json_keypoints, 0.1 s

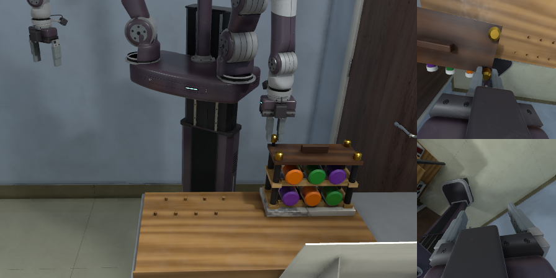R 213 -513 317, 0 0 -100, 0 -100 0, 94. L 204 382 227, 0 0 -100, 52 -86 0, 21. Base. Camera 1273 692 752, -80 -40 -44, -46 89 4
{"right": {"points": [213.2, -512.7, 436.7, 213.1, -455.5, 316.8, 213.1, -569.5, 316.6]}, "left": {"points": [204.0, 382.4, 346.9, 214.2, 364.8, 226.9, 193.1, 399.9, 226.9]}, "base": [0.0, 0.0, 0.000]}

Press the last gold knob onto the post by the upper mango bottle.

{"right": {"points": [213.2, -512.5, 436.7, 213.1, -455.4, 316.8, 213.1, -569.4, 316.7]}, "left": {"points": [203.7, 382.7, 342.5, 208.5, 374.2, 222.5, 198.2, 391.3, 222.6]}}
